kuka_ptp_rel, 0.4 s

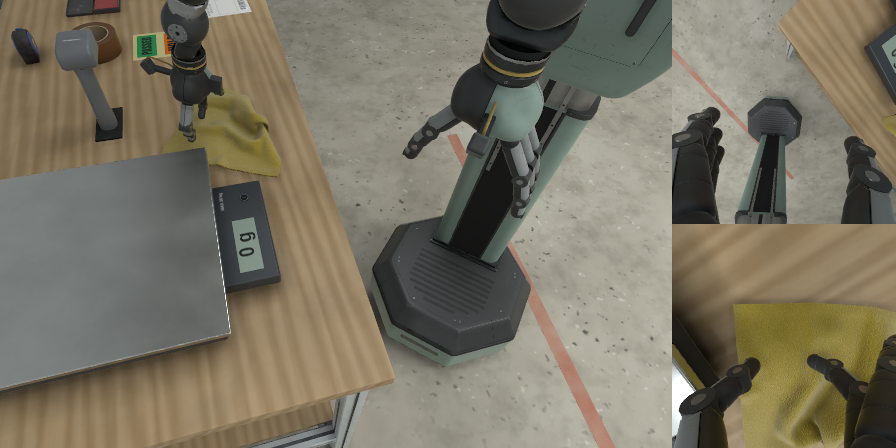R joints -26 120 -11 99 -47 12 -91, 417 -619 933, 4 -15 -99, -93 -37 2, 50, tips 0 -35 145, 23 101 131, 0 33 147, -23 101 131. L joints 133 -1 -111 88 -70 44 -91, 483 -62 1166, 0 0 -100, 0 -100 0, 126, tips 0 76 145, 23 -74 147, 0 -74 147, -23 -74 147. Torso joints 757. Camera 895 -34 1566, -52 -26 -81, -49 87 4

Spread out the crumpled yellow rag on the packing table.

R: PTP_REL {A1 -3.50, A2 -0.70, A3 1.64, A4 -1.50, A5 1.29, A6 -0.62, A7 -0.21}
R: GRIP(50.1)
L: PTP_REL {A1 -0.02, A2 -0.03, A3 -0.06, A4 -0.08, A5 0.00, A6 0.02, A7 -0.05}
